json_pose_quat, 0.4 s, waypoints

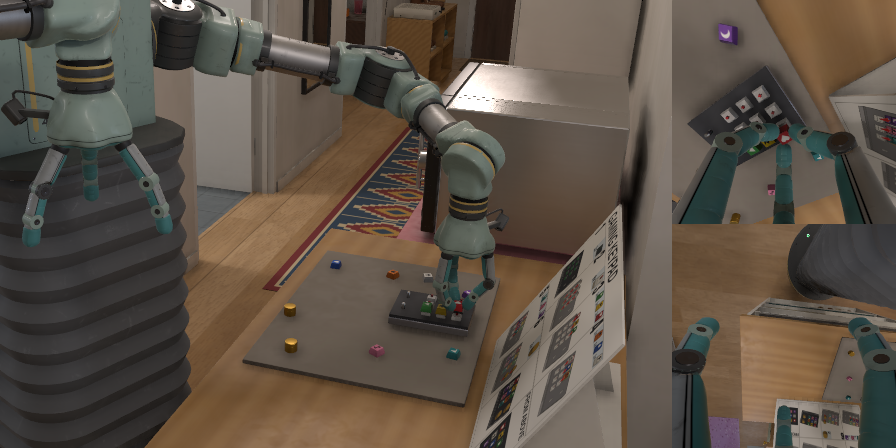R 353 -144 320, 0 0 -100, 0 100 0, 142, tips 0 -82 147, 71 41 147, -71 41 147. L 516 407 64, 0 0 -100, 93 36 0, 15, tips 0 15 147, 13 -7 147, -14 -8 146. Base. Camera 1136 -648 690, -59 71 -38, 76 65 4
{"right": {"position": [0.353, -0.144, 0.320], "rotation": [0.001, 0.000, -1.000, 0.001], "gripper": 0.142, "thumb": [0.000, -0.082, 0.147], "index": [0.071, 0.041, 0.147], "middle": [-0.071, 0.041, 0.147]}, "left": {"position": [0.516, 0.407, 0.064], "rotation": [0.000, -0.564, -0.826, 0.002], "gripper": 0.015, "thumb": [0.000, 0.015, 0.147], "index": [0.013, -0.007, 0.147], "middle": [-0.014, -0.008, 0.146]}, "base": [0.000, 0.000, 0.000]}

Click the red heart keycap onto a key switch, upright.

{"left": {"position": [0.515, 0.408, 0.059], "rotation": [-0.001, -0.582, -0.813, 0.002], "gripper": 0.000, "thumb": [0.000, 0.012, 0.146], "index": [0.009, -0.005, 0.145], "middle": [-0.009, -0.006, 0.145]}}
